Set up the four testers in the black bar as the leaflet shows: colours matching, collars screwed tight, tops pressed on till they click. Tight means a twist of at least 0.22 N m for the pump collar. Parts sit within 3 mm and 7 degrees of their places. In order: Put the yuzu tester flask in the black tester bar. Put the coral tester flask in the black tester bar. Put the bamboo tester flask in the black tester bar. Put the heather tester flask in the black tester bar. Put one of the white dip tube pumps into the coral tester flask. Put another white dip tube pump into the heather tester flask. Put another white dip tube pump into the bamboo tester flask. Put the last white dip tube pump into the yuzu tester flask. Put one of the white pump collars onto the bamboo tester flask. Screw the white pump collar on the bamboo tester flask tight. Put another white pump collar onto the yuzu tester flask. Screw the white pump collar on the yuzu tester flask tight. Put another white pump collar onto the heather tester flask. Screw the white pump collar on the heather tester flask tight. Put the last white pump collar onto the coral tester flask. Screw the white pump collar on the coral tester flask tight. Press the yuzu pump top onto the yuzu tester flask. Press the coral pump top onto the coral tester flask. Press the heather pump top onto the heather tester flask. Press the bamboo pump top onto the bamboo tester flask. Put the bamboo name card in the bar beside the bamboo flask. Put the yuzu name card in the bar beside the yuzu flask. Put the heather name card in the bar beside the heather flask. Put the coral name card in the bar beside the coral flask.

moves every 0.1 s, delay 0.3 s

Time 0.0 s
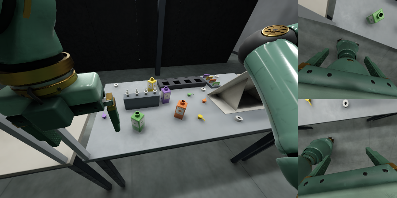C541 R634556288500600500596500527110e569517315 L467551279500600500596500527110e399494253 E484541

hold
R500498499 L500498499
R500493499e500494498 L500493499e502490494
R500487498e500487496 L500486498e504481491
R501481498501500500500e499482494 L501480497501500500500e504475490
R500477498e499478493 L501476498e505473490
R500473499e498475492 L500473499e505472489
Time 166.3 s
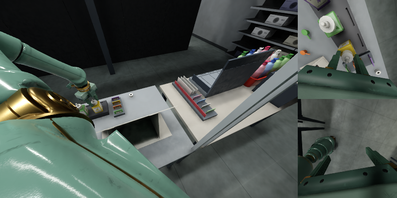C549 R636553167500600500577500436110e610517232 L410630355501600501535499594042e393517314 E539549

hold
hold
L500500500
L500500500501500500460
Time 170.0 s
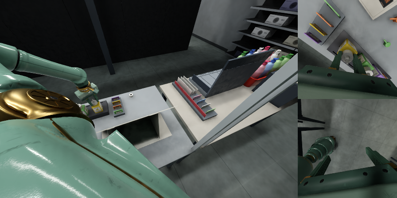C549 R636554167500600500577500436110e610518232 L410631355500600500431500428033e388523309 E539549

L498501499499514501500
hold
hold
L498501499500501500500
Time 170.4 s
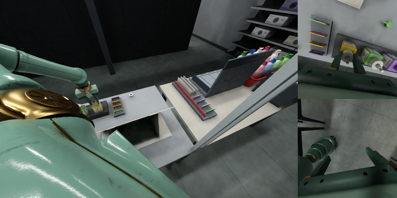C549 R636554167500600500577500436110e610518232 L410631355499600501408500461033e387524309 E539549

hold
hold
hold
L498501499499503501500
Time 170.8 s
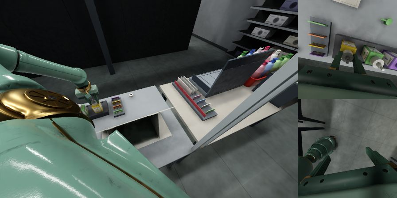C549 R636554167500600500577500436110e610518232 L410631355500600501407500464033e387524309 E539549

L498501499499504501500
L498501499500503501500
hold
hold
L498501499499503500500
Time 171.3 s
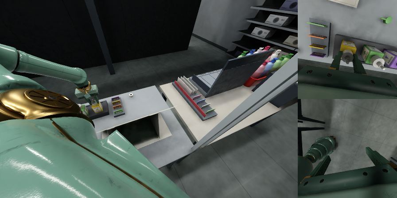C549 R636554167500600500577500436110e610518232 L410631355499600500406500466033e387524309 E539549

L499501499499505500500
L499501499500504501500
hold
hold
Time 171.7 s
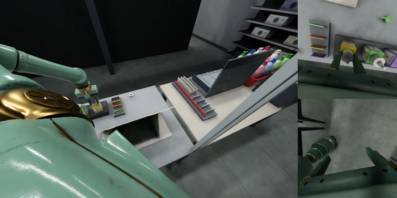C549 R636554167500600500577500436110e610518232 L410631355500600501405500470033e387524309 E539549

L498500499499503500500
L498500499499506500500
hold
L499500499500502501500
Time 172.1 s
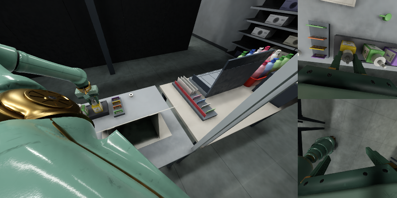C549 R636554167500600500577500436110e610518232 L410631355499600501404500472033e387524309 E539549

hold
hold
L498500499499503501500
L498500499499506501500
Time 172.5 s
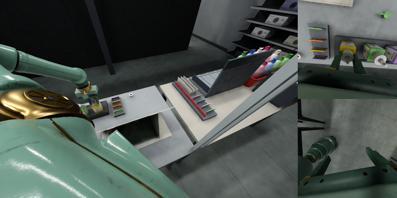C549 R636554167500600500577500436110e610518232 L410631355500600501403500477033e387524309 E539549

L498500499500505500500
hold
hold
hold
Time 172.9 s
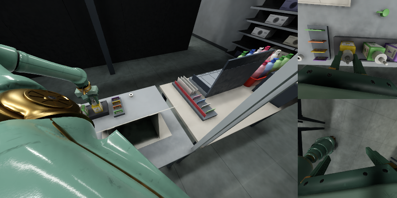C549 R636554167500600500577500436110e610518232 L410631355499600501401499483033e387524309 E539549

L499500499499505501500
L499500499499509501500
L499500500500506501500
hold
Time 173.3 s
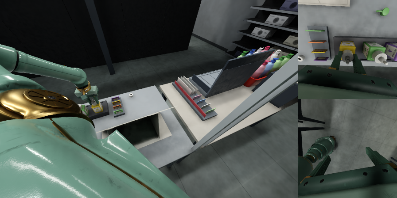C549 R636554167500600500577500436110e610518232 L410631355500600501401500485033e387524309 E539549

hold
L498500500500505500500
L498500500500509500500
L500500500500500500500
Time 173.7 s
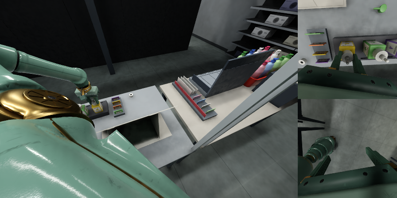C549 R636554167500600500577500436110e610518232 L410631355499600501400499492032e387524309 E539549

hold
hold
hold
hold
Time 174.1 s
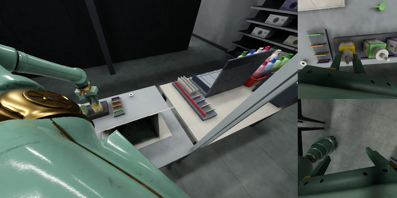C549 R636554167500600500577500436110e610518232 L410631355500600501400500494032e387524309 E539549

L500500499500506500500
L500500499500512500500
L499500500500509500500
hold
hold
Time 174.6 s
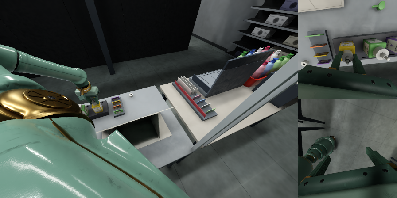C549 R636554167500600500577500436110e610518232 L410631355500600501400500498032e387524309 E539549

L499500499500502500518
hold
hold
hold
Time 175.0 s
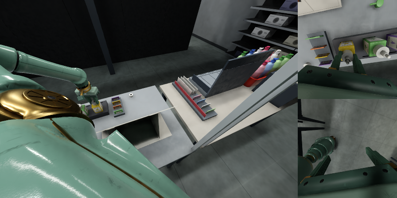C549 R636554167500600500577500436110e610518232 L410631355500600501400500504032e387524309 E539549

L501497500
L501485500
L500472500
L502466501500496500500
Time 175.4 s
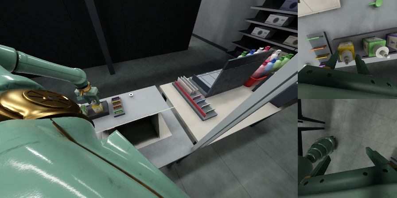C549 R636554167500600500577500436110e610518232 L410631355500600501400500505050e387524309 E539549

L505467503500492500500
L513479510499487500500
L521493518499482500500
L529506525500476500500
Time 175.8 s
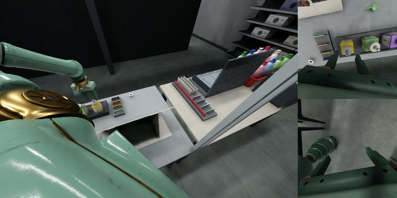C549 R636554167500600500577500436110e610518232 L411619355500600502400500502050e386519305 E539549

L533513528500470500500
L536516530500466500500
L537517531501463500500
L537517530501461500500
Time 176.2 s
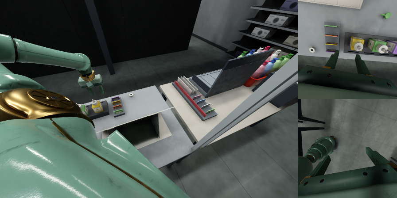C549 R636554167500600500577500436110e610518232 L421617363500600500404500472050e388521310 E539549

L536516529501461500500
L536516530502461501500
L537516531502461501500e533541523
L537516531501463500500e538535522
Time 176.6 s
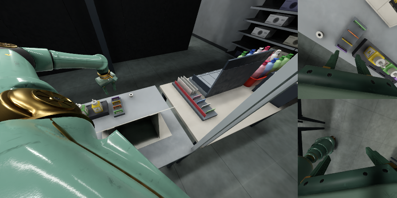C549 R636554167500600500577500436110e610518232 L437625376500600499434500425050e395538322 E539549

L537516530501465500500e542530521
L532518526501470501500
L526520522502475501500
L516523515502481500500
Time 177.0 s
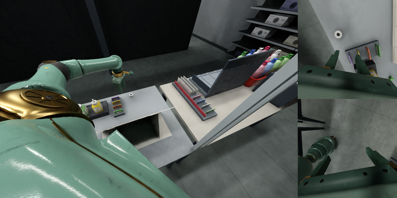C549 R636554167500600500577500436110e610518232 L452632389500600499485499401050e409556332 E539549

L508523508502487500500
L503515503501493500500
hold
hold
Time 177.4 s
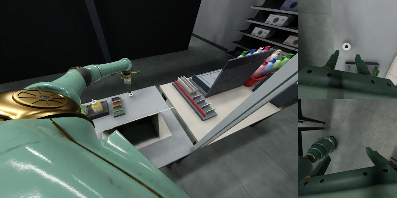C549 R636554167500600500577500436110e610518232 L462641397500600499520499402050e425566337 E539549

L499499500
hold
hold
hold
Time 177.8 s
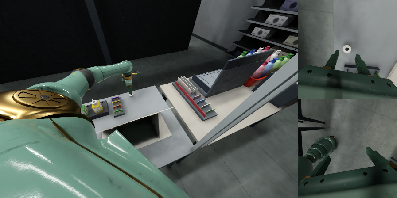C549 R636554167500600500577500436110e610518232 L463644398500600500524500403050e428568338 E539549

L499499500
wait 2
L500500500
hold
L500501500500502500500
L501503501500506500500
L501506501500509500500
L501509500501511500500
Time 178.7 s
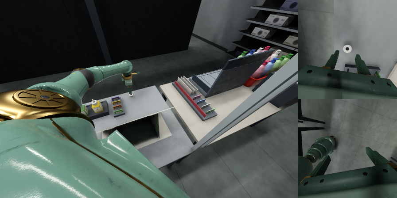C549 R636554167500600500577500436110e610518232 L462644398500600500523500403050e428568338 E539549

L500515500501509499500
L500523500500504499500
L500526500
L500524500
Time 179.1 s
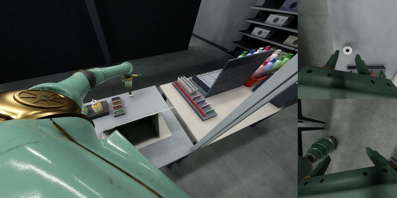C549 R636554167500600500577500436110e610518232 L463646398500600500511500401050e429569337 E539549

L500517499
L499508499
hold
hold
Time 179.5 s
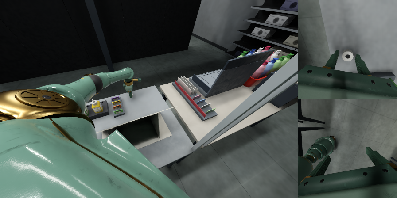C549 R636554167500600500577500436110e610518232 L463658398501600500508500400050e435574337 E539549

hold
L500500500500500500460
L500500500500500500460
L500499500500500500467
hold
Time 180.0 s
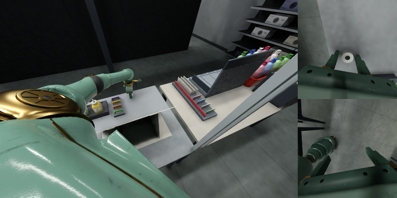C549 R636554167500600500577500436110e610518232 L463659398500600500508500400050e436575337 E539549

L501492500500498500500
L502481499500495500500
L507473498500490500500
L515470496500485500500
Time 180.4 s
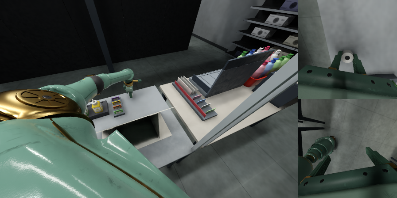C549 R636554167500600500577500436110e610518232 L463659398500600500508500400033e436575337 E539549

L526471493500479500500
L535474491500473500500
L540477490500469500500
L543477489500466500500
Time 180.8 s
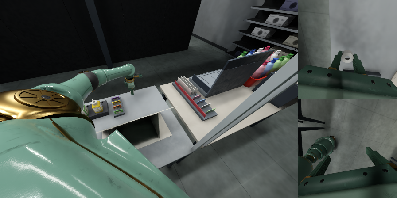C549 R636554167500600500577500436110e610518232 L468647397500600501526501403033e431571337 E539549

L543477489500465500500
L542477490500464500500e522491508
L541478490500463500500
L542477490500463500500
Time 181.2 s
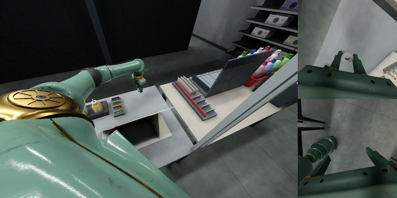C549 R636554167500600500577500436110e610518232 L485637393500600501567501426033e435568340 E539549

L543477489500463500500
L545476489500464500500
L546476489500466499500
L542477489500470499500
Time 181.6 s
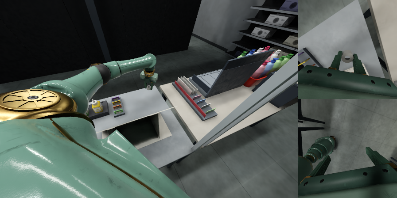C549 R636554167500600500577500436110e610518232 L503627388499600501596501472033e445565343 E539549

L536480491501477500500
L528484493501484500500
L518490495500490500500
hold
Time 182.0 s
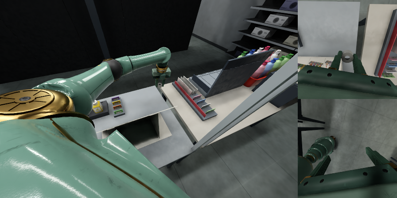C549 R636554167500600500577500436110e610518232 L522617383500600500598500519033e459561344 E539549

hold
L499499500
hold
B499501500
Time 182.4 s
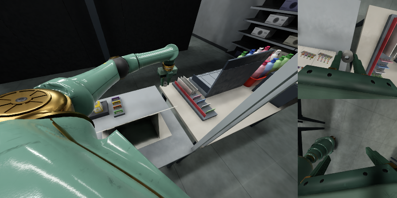C549 R636554167500600500577500436110e610518232 L528614382499600500595501531033e467558344 E539549

B496503502
L499500500 B492506503
B487510505
B483514506
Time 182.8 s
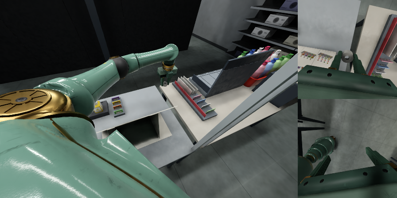C549 R636554167500600500577500436110e610518232 L528614382499600500595501531033e466558344 E539549

B479517508
B475520510
B471522511
B467525512
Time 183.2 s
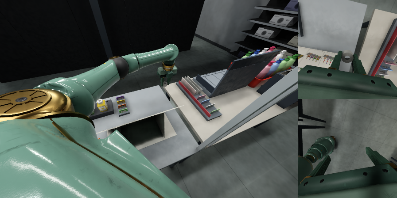C549 R636554167500600500577500436110e612518232 L528614382499600500595501531033e468558344 E539549

B465528513
B462530514
B459532515
B458533516
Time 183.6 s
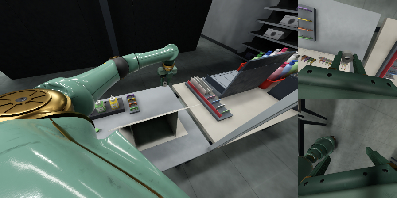C549 R636554167500600500577500436110e613518232 L528614382499600500595501531033e469558345 E539549

B456534517
B454535517
B454535517
B454536517
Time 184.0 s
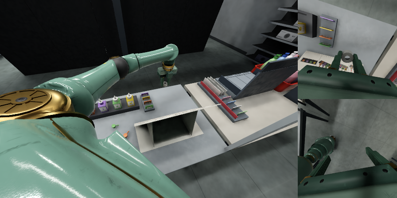C549 R636554167500600500577500436110e613518232 L528614382499600500595501531033e470558345 E539549

B455536517
B456535517
B455534517
B458532515
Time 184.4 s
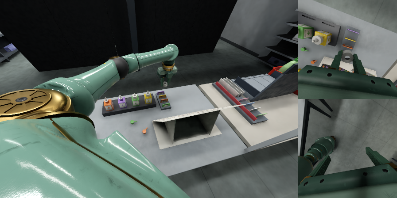C549 R636554167500600500577500436110e614518232 L529614382500600500595500531033e470558345 E539549

B459532515
B462530514
B465527513
B468525512
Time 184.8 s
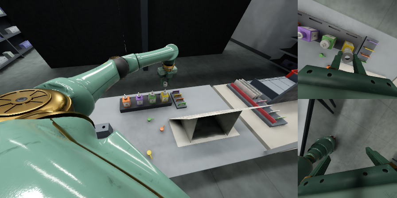C549 R636554167500600500577500436110e613518232 L528614382500600500595500531033e470558345 E539549

B471523511
B475519510
B480516508
B483513506
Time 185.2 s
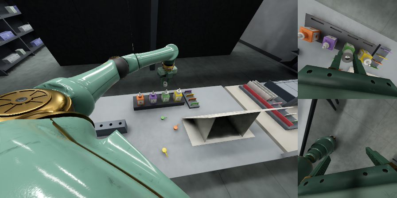C549 R636554167500600500577500436110e612518232 L528614382500600500595500531033e469558344 E539549

B488510504
B492506503
hold
hold
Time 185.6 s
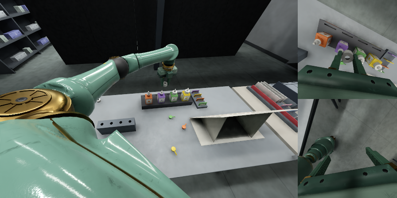C549 R636554167500600500577500436110e611518232 L528614382500600500595500531033e468558344 E539549

hold
hold
hold
hold
